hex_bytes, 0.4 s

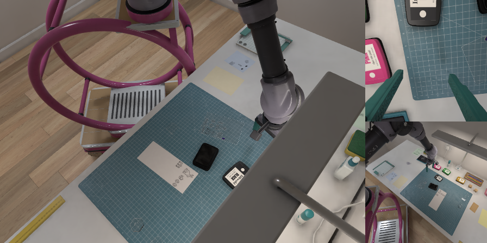R 214 796 404, 0 100 0, -58 0 81, 80. Camera 857, -7 84 53, 100 8 0

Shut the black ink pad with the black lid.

C8373F8217F97FA6D4005
